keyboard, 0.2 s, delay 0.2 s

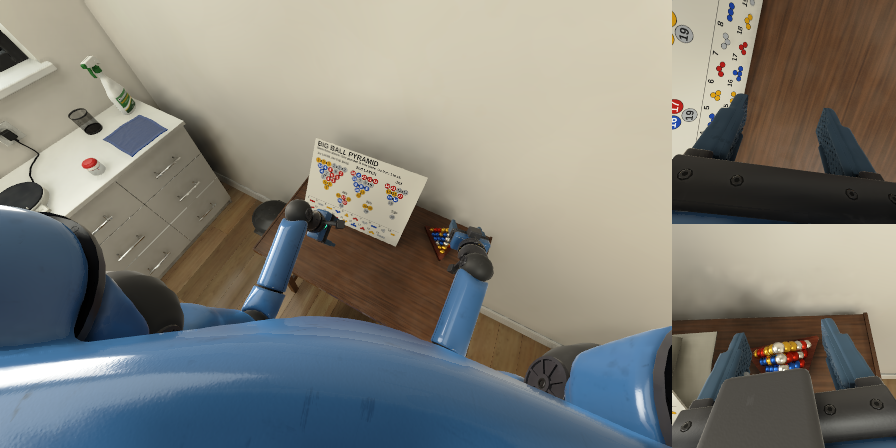R 429 721 372, 32 53 78, 93 -4 -36, 71. L -4 784 384, 44 88 15, -36 33 -88, 68. Base. Head 9 62. Camera 903, 0 88 47, 100 0 0

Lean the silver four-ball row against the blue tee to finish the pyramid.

R> d6 r11 w8 z23
